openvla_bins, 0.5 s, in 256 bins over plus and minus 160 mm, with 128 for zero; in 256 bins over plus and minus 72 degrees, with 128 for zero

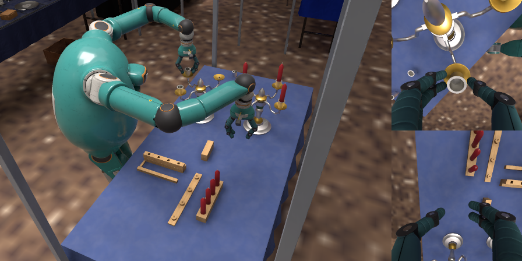R 175 15 1301, 2 75 66, -97 -16 21, 43, tips 0 -31 145, 12 30 147, -12 30 146. L -42 -312 1719, 1 75 66, -97 16 -17, 37, tips 0 28 146, 12 -26 147, -12 -26 146. Base. Camera 1883, -2 -75 -66

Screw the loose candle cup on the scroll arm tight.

128 128 128 128 128 128 89 128 128 128 128 128 128 128 128 128 128 129 127 127 49 59 75 128 128 128 128 128 128 128 128 128 128 128 128
